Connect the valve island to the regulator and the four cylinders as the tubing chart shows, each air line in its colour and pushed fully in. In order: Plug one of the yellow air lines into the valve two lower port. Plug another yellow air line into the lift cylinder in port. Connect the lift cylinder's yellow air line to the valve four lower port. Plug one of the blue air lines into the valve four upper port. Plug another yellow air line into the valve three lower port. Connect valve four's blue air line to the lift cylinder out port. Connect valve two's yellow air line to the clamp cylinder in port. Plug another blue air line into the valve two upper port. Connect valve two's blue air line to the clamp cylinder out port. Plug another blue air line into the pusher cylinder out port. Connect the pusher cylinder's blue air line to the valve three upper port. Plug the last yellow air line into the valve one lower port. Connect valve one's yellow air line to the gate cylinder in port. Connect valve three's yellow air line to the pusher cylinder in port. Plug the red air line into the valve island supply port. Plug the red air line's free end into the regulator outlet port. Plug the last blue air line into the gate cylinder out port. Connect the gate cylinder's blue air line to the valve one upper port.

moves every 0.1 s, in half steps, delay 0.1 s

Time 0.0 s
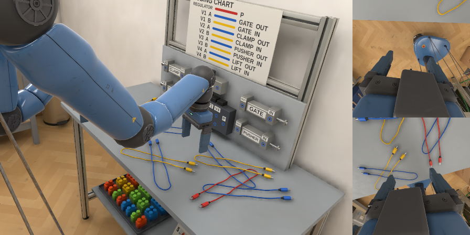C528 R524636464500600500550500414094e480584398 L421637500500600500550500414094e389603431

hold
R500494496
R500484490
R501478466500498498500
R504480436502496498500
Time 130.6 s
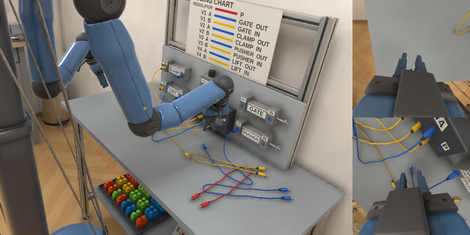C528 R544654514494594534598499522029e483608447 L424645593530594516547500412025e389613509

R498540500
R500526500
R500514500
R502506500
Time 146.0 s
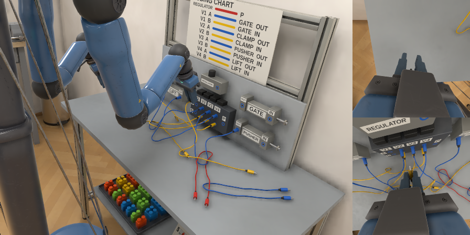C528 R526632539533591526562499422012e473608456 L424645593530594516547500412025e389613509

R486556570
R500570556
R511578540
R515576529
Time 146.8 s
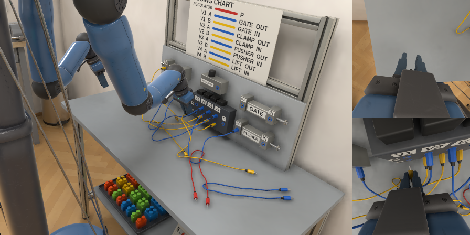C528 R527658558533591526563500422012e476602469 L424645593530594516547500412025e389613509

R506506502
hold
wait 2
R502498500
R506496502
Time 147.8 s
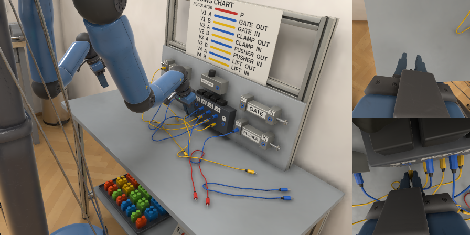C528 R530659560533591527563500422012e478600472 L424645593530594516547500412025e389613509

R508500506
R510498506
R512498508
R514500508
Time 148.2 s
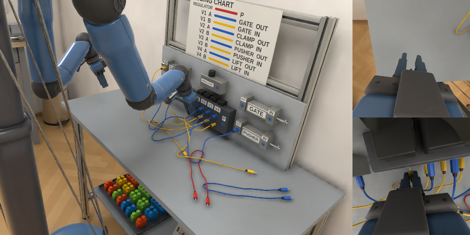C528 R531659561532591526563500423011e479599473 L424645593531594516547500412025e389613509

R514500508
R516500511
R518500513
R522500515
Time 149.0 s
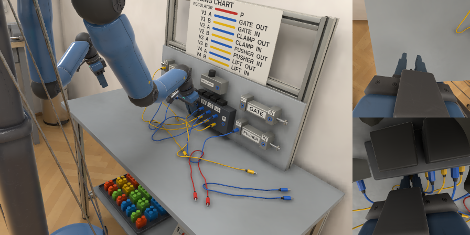C528 R532659562532591526563500423011e480598475 L424645593531594516547500412025e389613509

R500498498
R498498496
R496498496
hold
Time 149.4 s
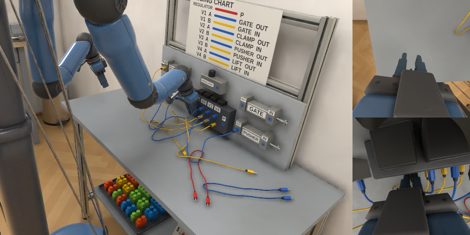C528 R532659562533591527563500423011e479599474 L424645593530594516547500412025e390613509

hold
R498498498
hold
hold
hold
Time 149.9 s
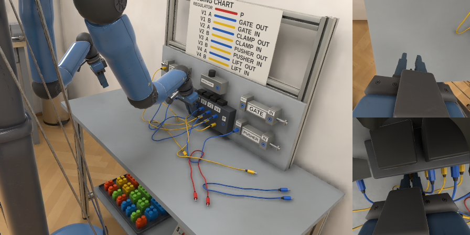C528 R532659562533591527563500422011e479599474 L424645593530594516547500412025e389613509

R498498498500500500514
hold
hold
hold
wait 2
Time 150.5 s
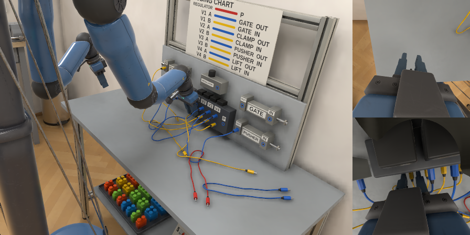C528 R532659562533591527563500423025e479599474 L424645593530594516547500412025e389613509

R498496498
R494486494
R490472490
R486454488500502500500
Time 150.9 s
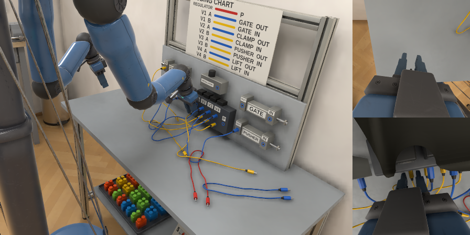C528 R531657561533591527563500422025e478600472 L424645593530594516547500412025e389613509

R484434487500504500504
R482412485498508500500
R481394479498516502500
R479388467498526502500
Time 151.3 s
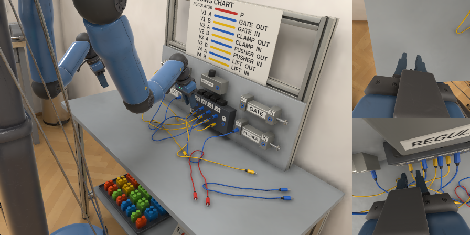C528 R527640558534591525559500419030e476601471 L424645593530594516547500412025e389613509

R477390455498532502500
R476394439498534504500
R480404425506536502500
R491420414524536495500
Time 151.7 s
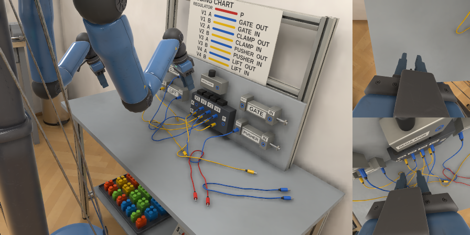C528 R522616546537591517539501408029e475602470 L424645593530594516547500412025e389613509

R507436406534536491500
R523456399532534491500
R539476397526532493500
R557496396516534497500
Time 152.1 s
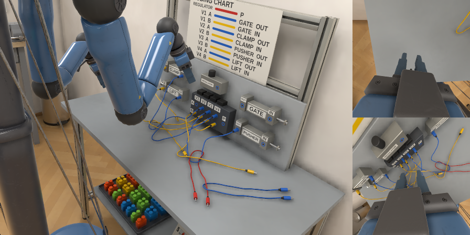C528 R524604525548584527514522404029e471609454 L424645593531594516547500412025e389613509

R569514398504536502500
R579530405496536506500
R583542411490534510500
R587552417483532515500
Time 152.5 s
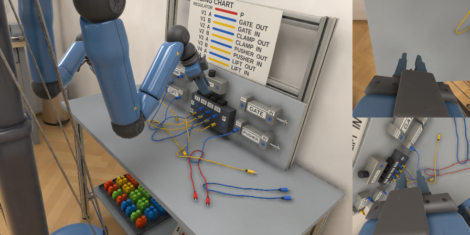C528 R540608503551584516488525404029e473610446 L424645593531594516547500412025e389613509

R587558425479530521500
R586564433477522525500
R586570441477512523500
R586576451485506516500
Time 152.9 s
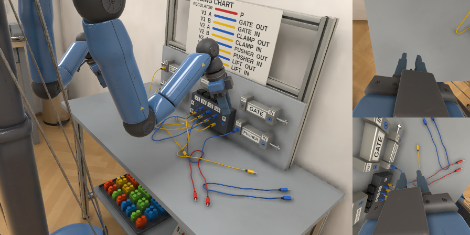C528 R559621487537593493468506406029e485607449 L424645593531594516547500412025e389613509

R581582459494502508500
R575588464
R563590474
R545588483
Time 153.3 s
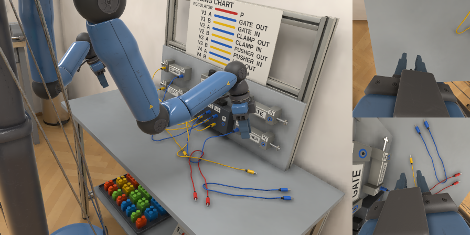C528 R576640479531594488466500406029e491605447 L424645593530594516547500412025e389613509

R528580491
R516566497
R506550500
R502534500
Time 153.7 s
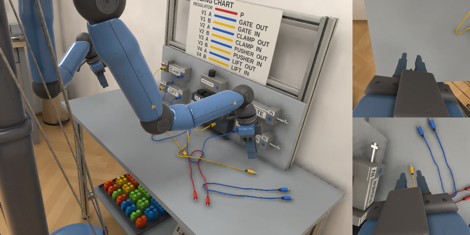C528 R582656477532594488466500406029e492605447 L424645593530594516547500412025e389613509

R500520500
hold
hold
hold
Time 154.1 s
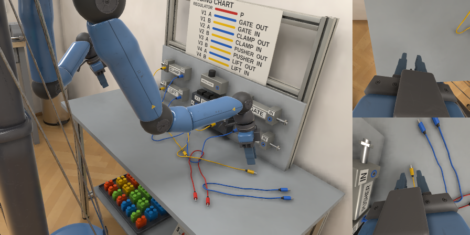C528 R582660477532594488466500406029e492605446 L424645593530594516547500412025e389613509

R500510500
R500522500
R500536500
R500544500
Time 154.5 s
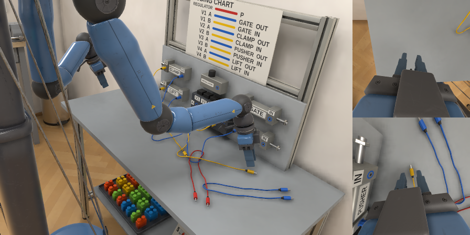C528 R582665477532594488466500406029e492605447 L424645593530594516547500412025e389613509

R500540500
R500532500
R500522500
R500512500
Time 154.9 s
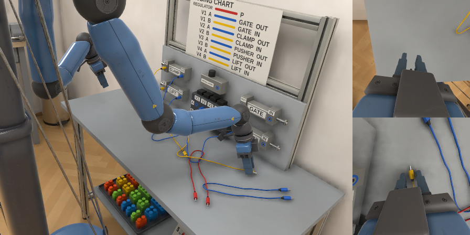C528 R582672477532594488466500406029e493604447 L424645593530594516547500412025e389613509

hold
R498502498
hold
R500502500500500500471
hold
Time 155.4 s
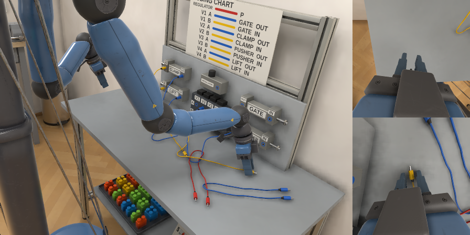C528 R582673477532594489466500406029e493604447 L424645593530594516547500412025e389613509

hold
hold
R500502500
hold
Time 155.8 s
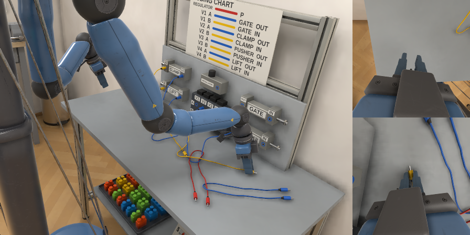C528 R582673477532594488466500406012e493604447 L424645593530594516547500412025e389613509

hold
hold
R500492498
R500476500500498500500
R504448504500488500500
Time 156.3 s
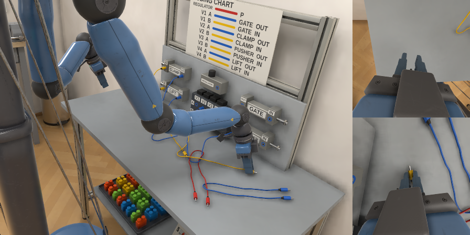C528 R582670477532594489467500406011e493605447 L424645593530594516547500412025e389613509

R508426508500472500500
R510406514500444500500
R509392520498422500500
R507392520498416500500
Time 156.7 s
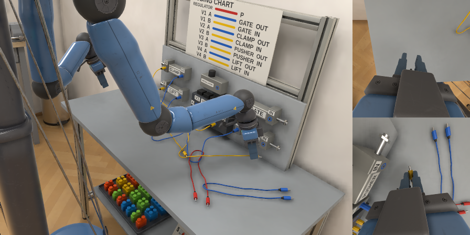C528 R584653479535594499498500400011e492605445 L424645593530594516547500412025e389613509

R505398516500418500500
R504410514500430502500
R504424512500446502500
R506440512500464500500
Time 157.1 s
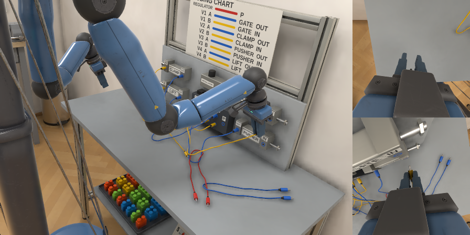C528 R585630483529594519556500417012e498603444 L424645593530594516547500412025e389613509

R506456510500482500500
R508474510500492500500
R510490510
R508498506
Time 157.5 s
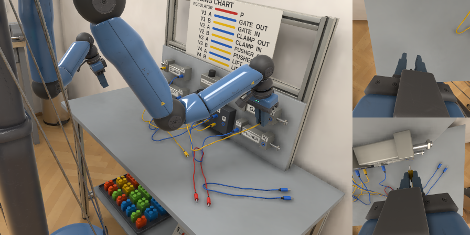C528 R586624485527594521564500423012e502601446 L424645593530594516547500412025e389613509

hold
hold
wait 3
R502498500
R506498504
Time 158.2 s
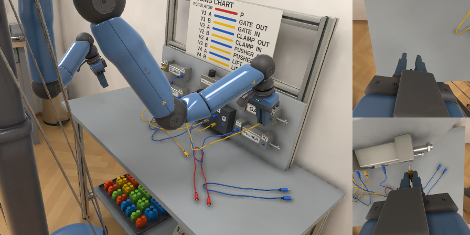C528 R587624486527594521563500423012e503600446 L424645593530594516547500412025e389613509

R508498506500500502500
R508498506
R508498506
R508498506
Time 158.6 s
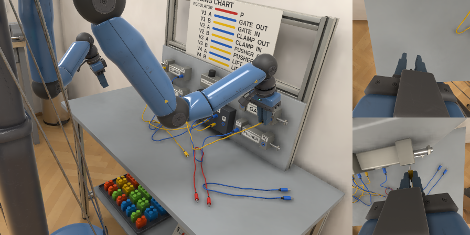C528 R588624487526594521563500423012e505598447 L424645593530594516547500412025e389613509

R508498506
R510500506
R512500508
R514500508
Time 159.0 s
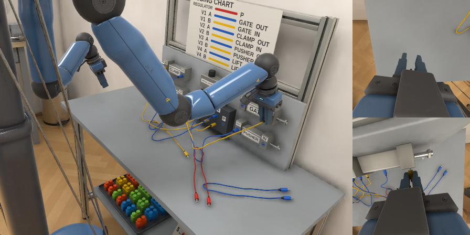C528 R590623488526594521563500423012e506597448 L424645593531594516547500412025e389613509

R514500508
R516500511
R518500513
R520500515
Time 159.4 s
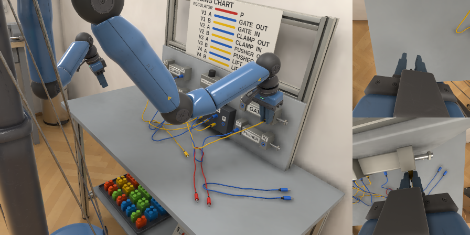C528 R590623489525595521563500423012e507596449 L424644593531594516547500412025e389613509

hold
R510500506
R508500504
R504500502
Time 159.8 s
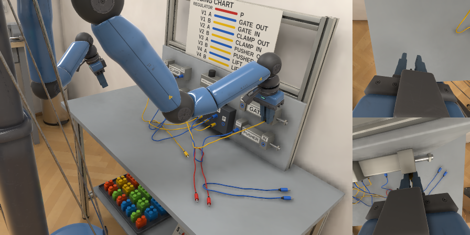C528 R591623489525595521563500423011e508596449 L424644593531594516547500412025e389613509

R500500500
R498500498
R496500498
hold
